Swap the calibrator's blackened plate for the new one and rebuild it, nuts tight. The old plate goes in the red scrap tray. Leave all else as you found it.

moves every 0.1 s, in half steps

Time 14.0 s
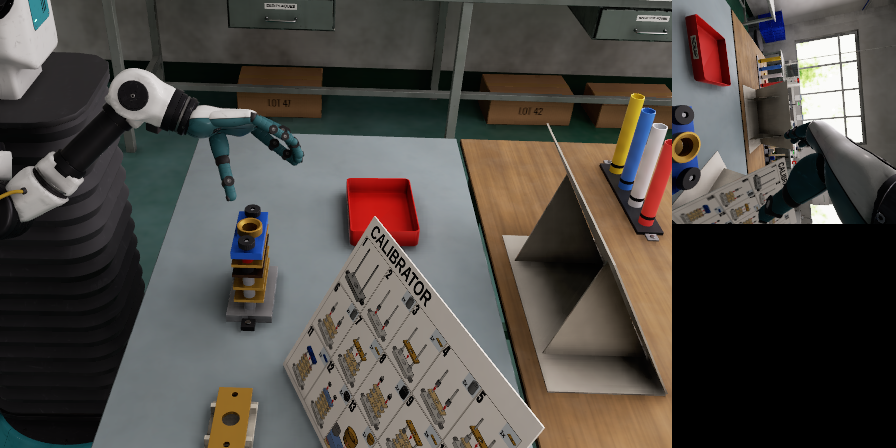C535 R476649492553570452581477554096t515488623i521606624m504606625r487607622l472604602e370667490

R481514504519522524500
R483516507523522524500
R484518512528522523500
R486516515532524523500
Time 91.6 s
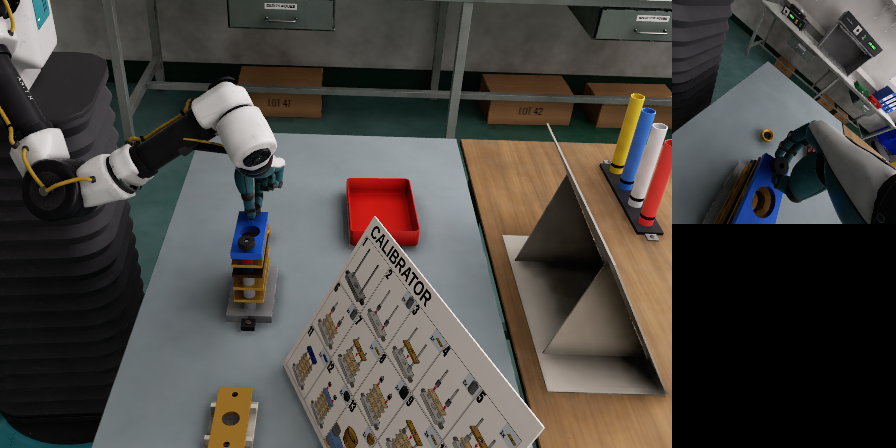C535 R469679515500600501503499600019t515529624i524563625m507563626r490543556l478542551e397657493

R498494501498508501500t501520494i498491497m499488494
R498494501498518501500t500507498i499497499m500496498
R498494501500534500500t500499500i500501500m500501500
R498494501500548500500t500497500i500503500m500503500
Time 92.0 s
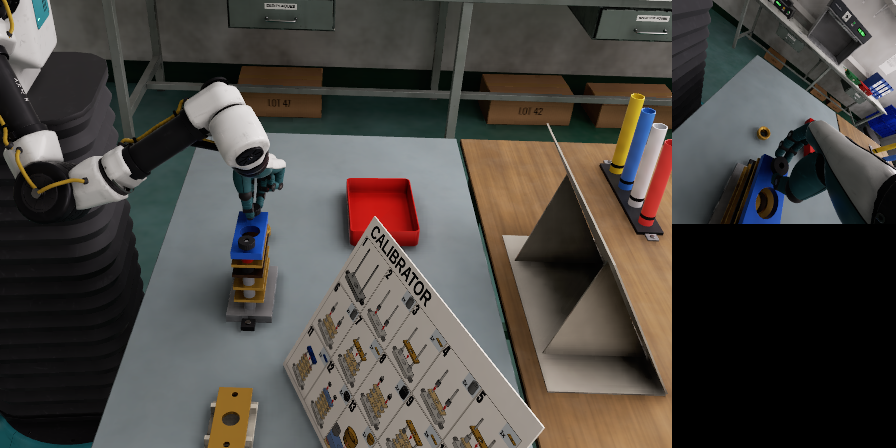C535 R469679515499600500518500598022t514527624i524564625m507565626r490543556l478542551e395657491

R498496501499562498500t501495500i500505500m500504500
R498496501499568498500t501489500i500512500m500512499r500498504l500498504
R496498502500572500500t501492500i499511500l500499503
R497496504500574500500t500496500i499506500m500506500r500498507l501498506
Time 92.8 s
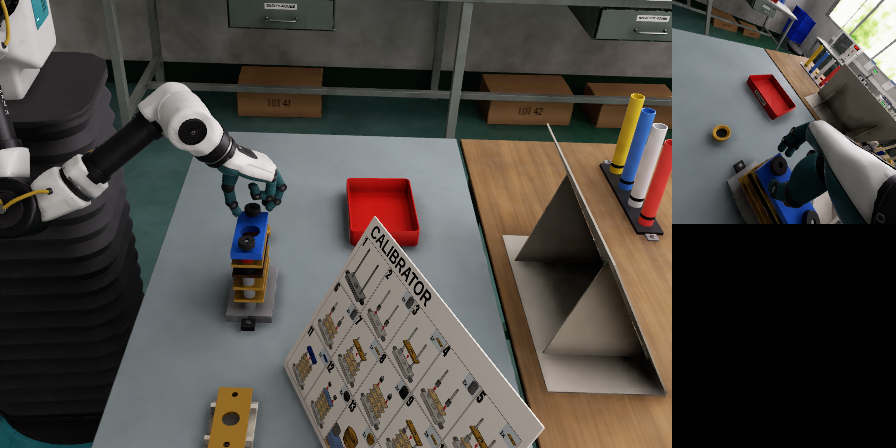C535 R469678515500600501591500541042t515518624i524575625m507576625r490541563l478540558e378665491

R497498504500572500500r500500502
R499498503498572501500r500500502l500500501
R499498503498574501500
R499498503498574501500r500499501l501499501
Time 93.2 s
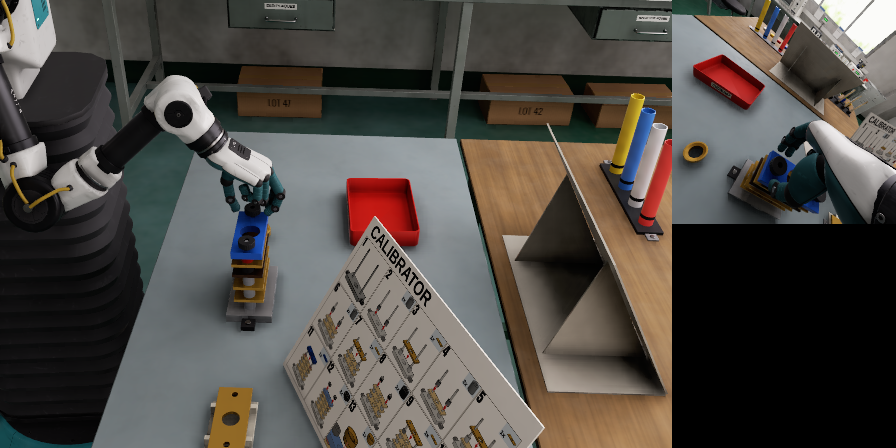C535 R469678515501600501600499493042t515519624i524575625m507575625r490541565l478540559e378674510

R499498503498574501500
R499498503499574503500
R499498503499574503500
R499498503499572503500
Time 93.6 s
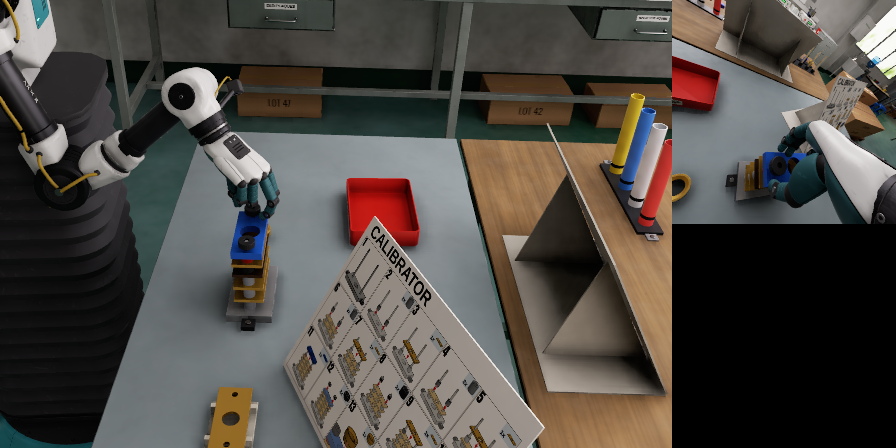C535 R469678515501600501584500446042t515519624i524575625m507575625r490540566l479539559e383677531

R500498504496572502500
R498500505496572502500
R498500505499572503500
R499498503501572502500
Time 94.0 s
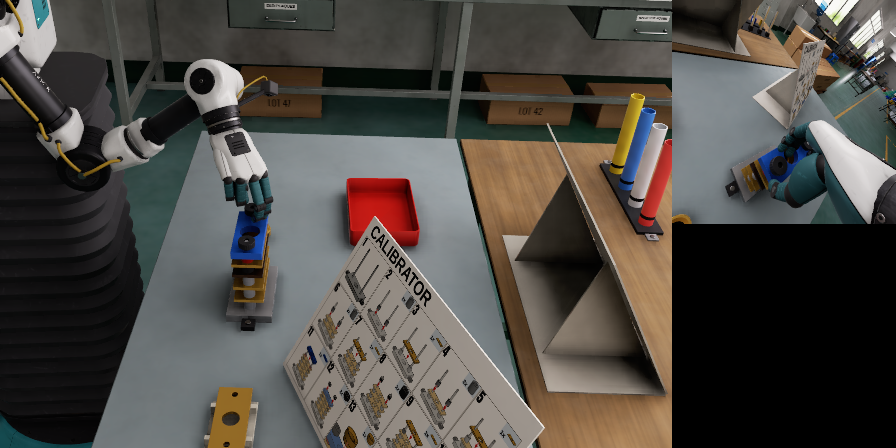C535 R469679515500600500548500412042t515519624i524575625m507575625r490540566l479539559e389674544

R499498503500566500500
R499498503498558501500
R499498503498542501500
R498496501500528500500
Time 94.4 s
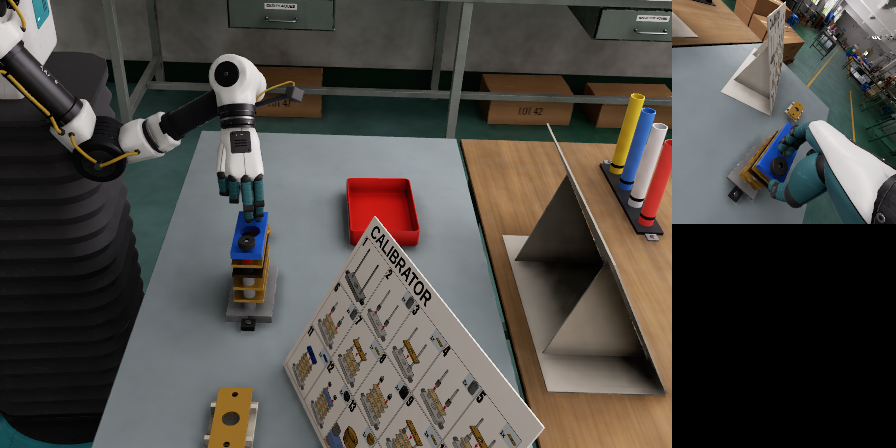C535 R469679515500600500515499401042t515519624i524575625m507575625r490540566l479539559e395670547

hold
R498496501500504500500
hold
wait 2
R497498504t500504500i500495500m500495500
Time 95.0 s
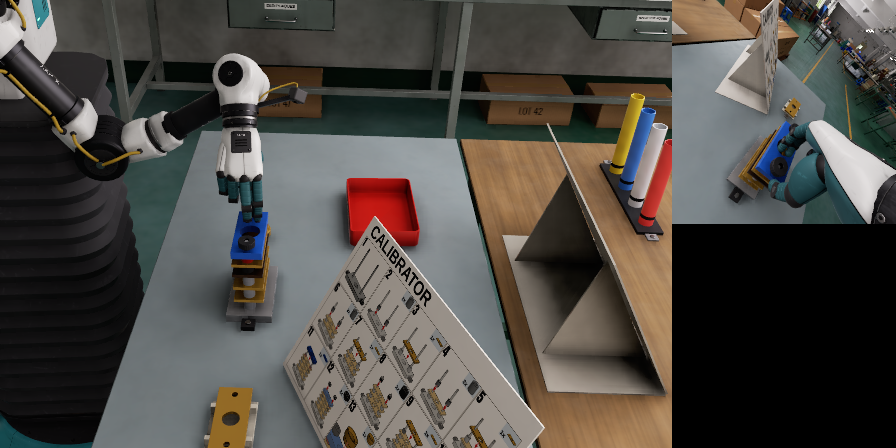C535 R469679515500600500511500401042t515519624i524575625m507575625r490540566l479539559e397669547

R496500502
R496500502t500504500i500495500m500495500
Rt500504500i500495500m500495500
R499496503500496500500i500495500m500495500
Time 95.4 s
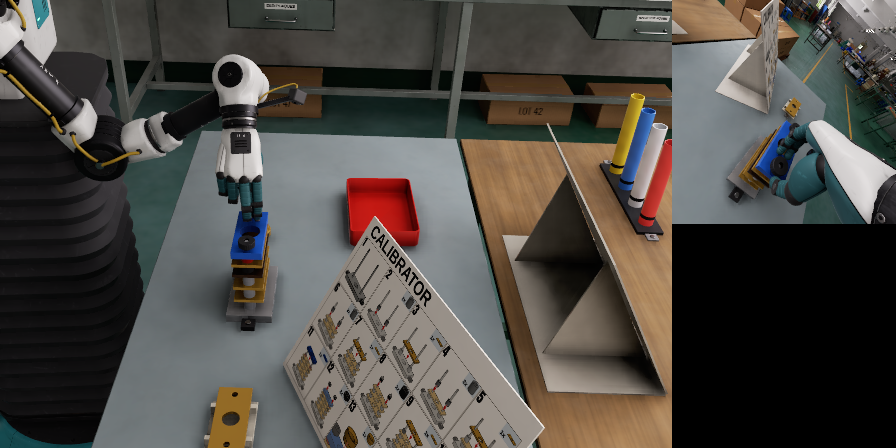C535 R469679515500600500511500401031t515523624i524569625m507569625r490540566l479539559e396670547

R499496503500490500500t500503500i500495500m500495500
R499496503500480500500t500504500i500495500m500495500
R498496501500472500500i500495500m500495500
R498496501500464500500t500501500i500499500m499500500
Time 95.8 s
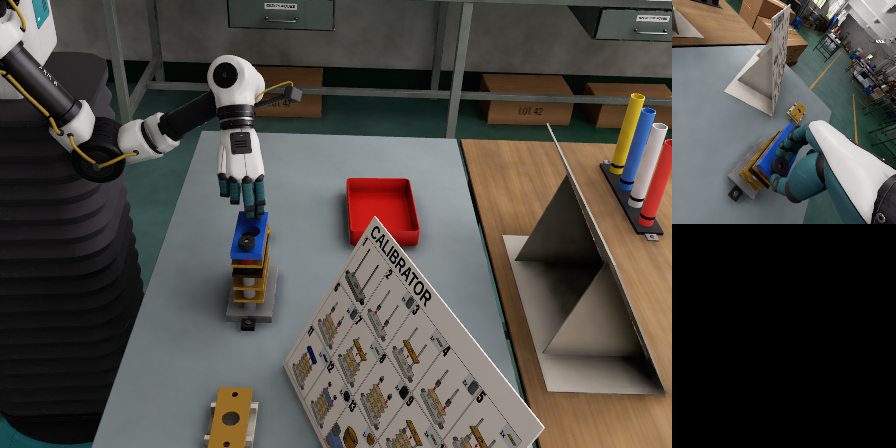C535 R469679515500600500523500403023t515526624i524564626m507564626r490540566l479539559e394671546

R497498504500460500500t500509498i499495498m500496498r500500499l500501499
R497498504500458500500t501521494i498490496m499492496r500500497l500500498
R496496502500458500500t502528490i498485495m500487494l500500497
R498496501499458498500t501526491r500500497l501500497
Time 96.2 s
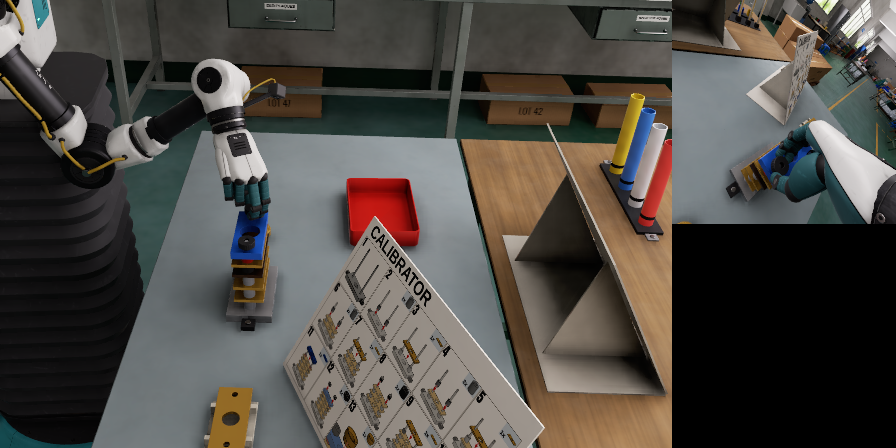C535 R469679515500600500549500413020t516529624i523564625m506563625r490540563l479539557e390673544

R498496501499458498500i498484495m500487495r500500497
R499494503500458500500r500500497l501501498
R499496503500458500500t501526490r500500497l500500498
R499496503500458500500r500500497l500500498
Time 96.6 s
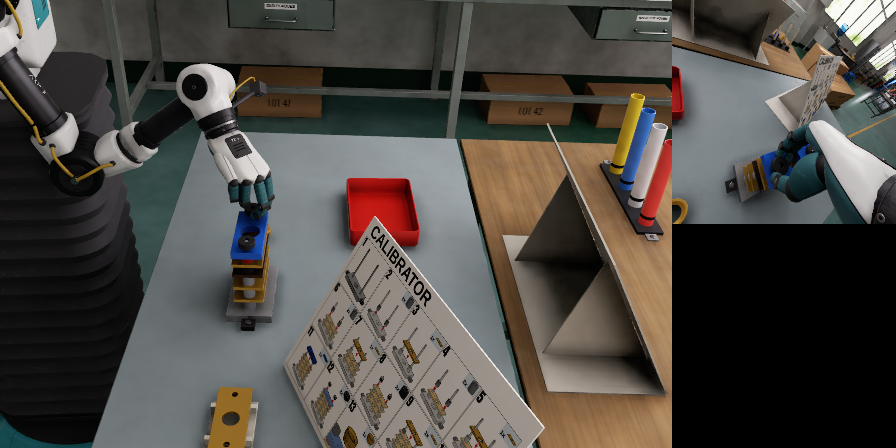C535 R469679515500600500571500430019t516528624i524563625m507562625r491540560l480540554e386675540

R498494501500458500500
R498494501502460499500r500501498l500501498
R498494501502460499500
R498496501500458500500
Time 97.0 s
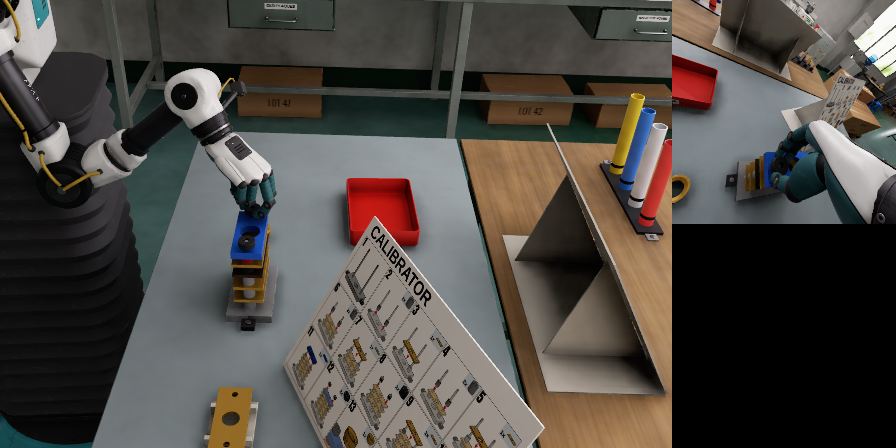C535 R469679515500600500588500452019t516528624i524563625m507562625r491541558l479540552e383677532

R498496501500458500500r499501499l500501499
R499494503499458498500
R497494504500458500500
R497494504500458500500r500501499l500501499
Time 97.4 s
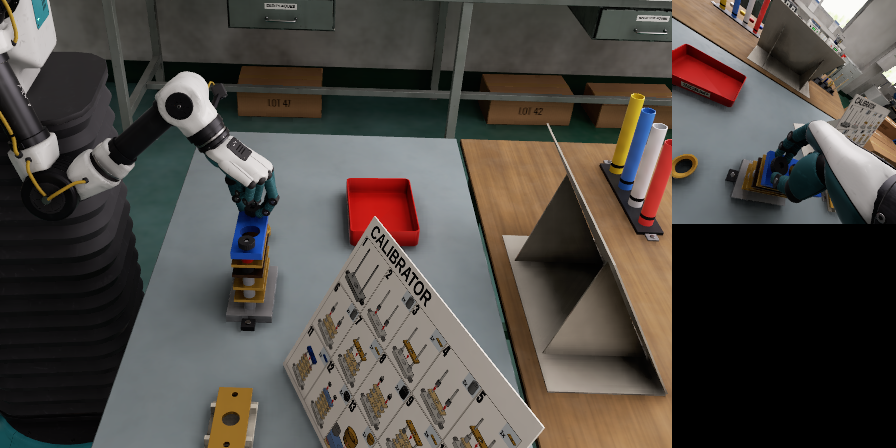C535 R469679515500600500598500479019t516529624i524563626m507563625r490541557l479541551e380676521

R499494503502458499500
R496494502502458499500
R496494502500458500500
R499496503500460500500
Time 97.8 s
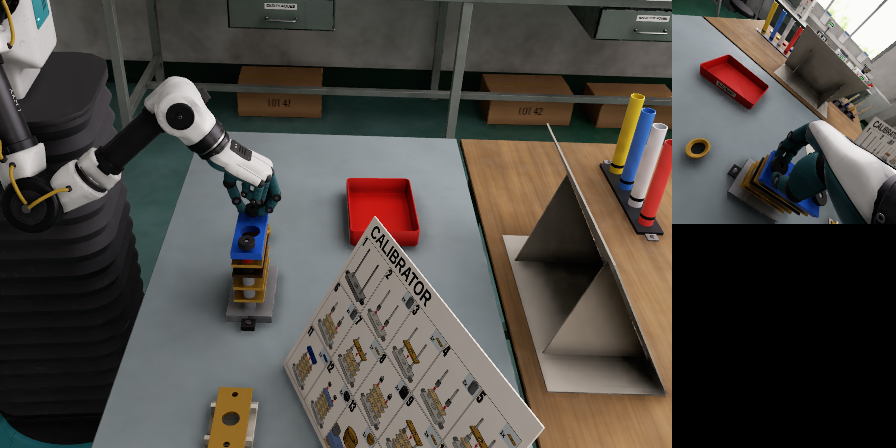C535 R469679515500600500600500508019t516529624i524563626m507563625r490542556l478542551e378674508

R497496504500460500500
R496494502502458499500
R498494501500458500500
R498494501500458500500
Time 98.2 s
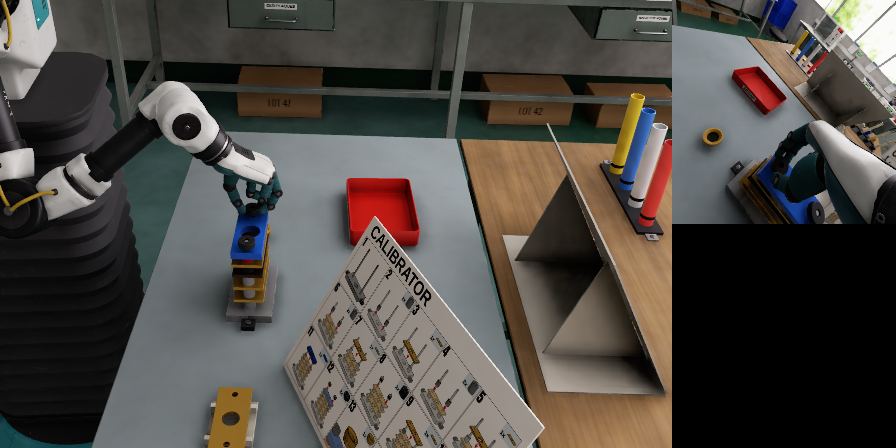C535 R469679515500600500594500535019t516529624i524563626m507563625r490542556l478542551e377668496

R499494503500458500500
R498494501500458500500
R498494501501460502500
R498494501500458500500
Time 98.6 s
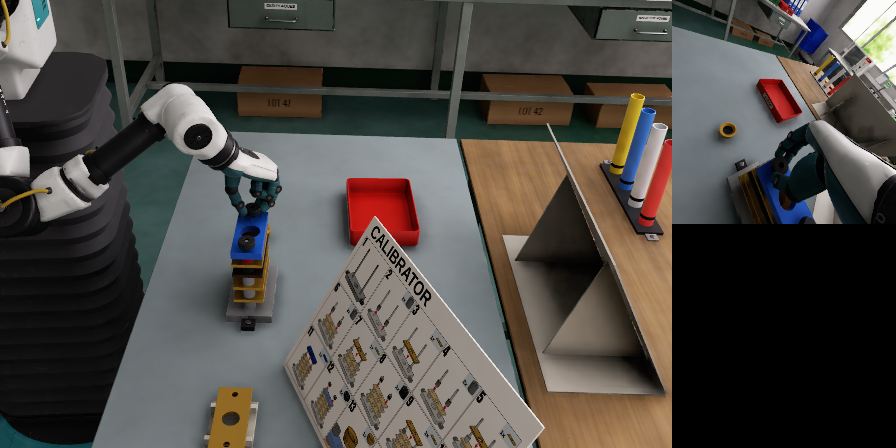C535 R469679515500600500580500560019t516529624i524563626m507563625r490542556l478542551e379663488

R498494501500458500500
R498494501500458500500
R498494501500458500500
R498494501500460500500
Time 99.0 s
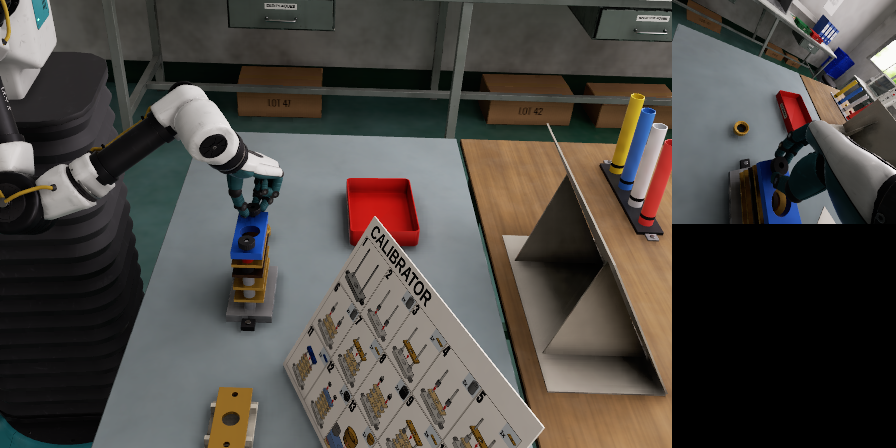C535 R469679515500600500560500580019t516529624i524563626m507563625r490542556l478542551e383660486

R498494501500458500500
R498494501500458500500
R498494501500458500500
R498494501500458500500
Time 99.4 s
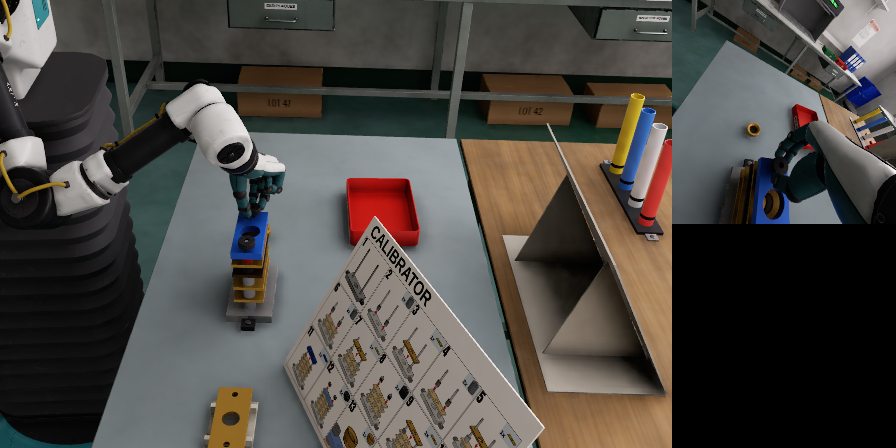C535 R469679515500600500536500593019t516529624i524563626m507563625r490542556l478542551e389658487

R498494501500458500500
R498494501500462500500
R496494502498468501500
R496494502498476501500
